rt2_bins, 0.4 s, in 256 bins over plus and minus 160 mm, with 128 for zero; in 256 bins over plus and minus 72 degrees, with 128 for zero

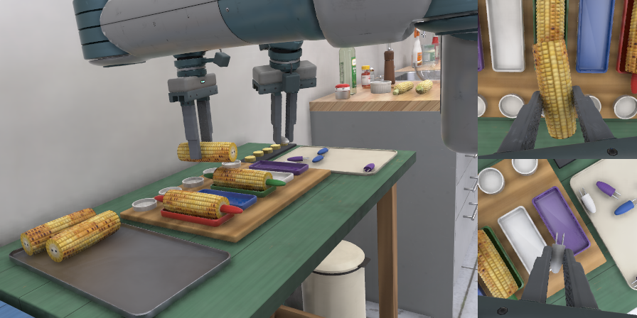R 512 -188 113, 20 -17 -97, -63 -78 1, 18. L 649 -60 105, -1 1 -100, -17 99 1, 44. Base. Camera 23 654 321, 57 -78 -25, -82 -57 -10

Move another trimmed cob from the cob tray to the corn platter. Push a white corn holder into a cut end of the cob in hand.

0 143 175 127 128 127 177 255 132 112 128 128 127 119 187 128 128 128
